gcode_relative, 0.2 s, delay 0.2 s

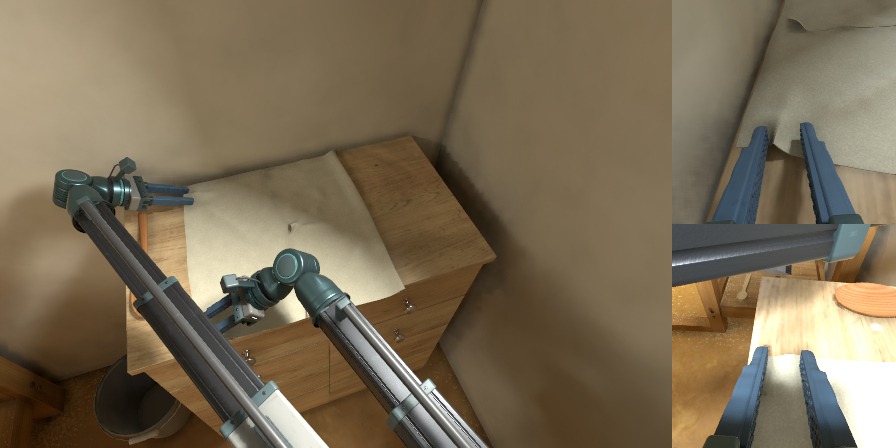R 231 619 895, -57 61 -55, 73 68 0, 29. L 493 873 895, 70 -46 -55, -55 -83 0, 29. Camera 68 258 1624, 56 26 -79, 44 -90 1

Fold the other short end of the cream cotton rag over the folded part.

T1 G91 G1 X3.4 Y3.9 Z-0.9 A0.1 B0.0 C-0.2 S9.3
T2 G91 G1 X-3.2 Y-5.1 Z0.0 A0.0 B0.0 C0.0 S9.4
